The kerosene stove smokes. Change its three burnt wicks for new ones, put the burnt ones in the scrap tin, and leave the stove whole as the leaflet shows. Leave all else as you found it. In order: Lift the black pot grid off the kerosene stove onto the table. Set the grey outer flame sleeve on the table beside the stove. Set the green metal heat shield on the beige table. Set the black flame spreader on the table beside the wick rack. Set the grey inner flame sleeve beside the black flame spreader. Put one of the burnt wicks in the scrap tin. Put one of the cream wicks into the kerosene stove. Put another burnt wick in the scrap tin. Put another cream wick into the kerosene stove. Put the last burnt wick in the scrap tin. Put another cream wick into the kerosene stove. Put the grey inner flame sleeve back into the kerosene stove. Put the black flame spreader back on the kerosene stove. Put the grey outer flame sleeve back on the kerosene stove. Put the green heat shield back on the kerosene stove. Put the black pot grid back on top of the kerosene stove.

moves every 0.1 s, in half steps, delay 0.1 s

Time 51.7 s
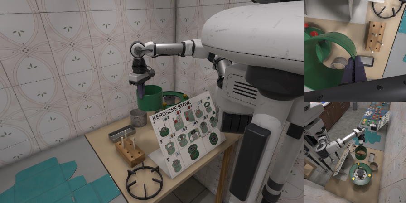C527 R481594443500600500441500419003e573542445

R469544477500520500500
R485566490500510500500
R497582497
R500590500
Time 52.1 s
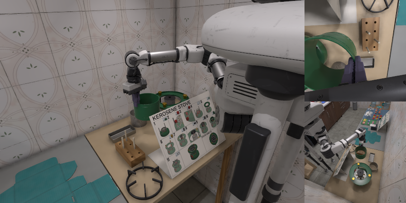C527 R476605439500600500431500428003e566546447

R500590500
R500588500
R502588501
R502588501
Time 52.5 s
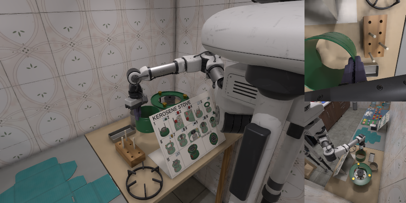C527 R476625439500600499431499427003e565555450

R501586498
R501574498
R501554498
R501526498
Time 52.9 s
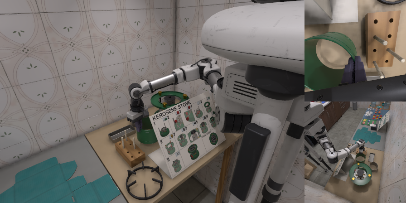C527 R476643439500600499431499427003e564564451

R501508498
hold
hold
R500500500501500498500
R499504502
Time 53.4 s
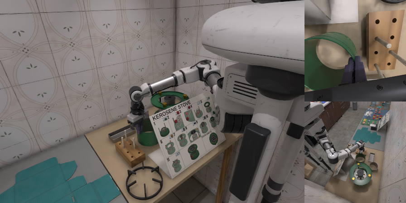C527 R476645439500600500431499427003e563565451

R499510502
R500516500
R500514500
R501510498
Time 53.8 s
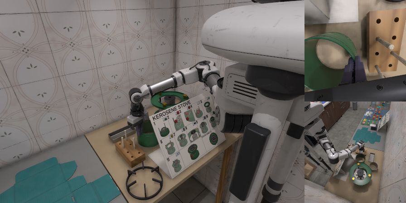C527 R476648439500600500431500427003e563566452

hold
hold
hold
R500500500500502500519
hold
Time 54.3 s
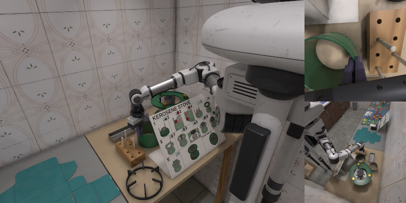C527 R476649439500600500431500428003e562567452

hold
hold
hold
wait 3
R499484502
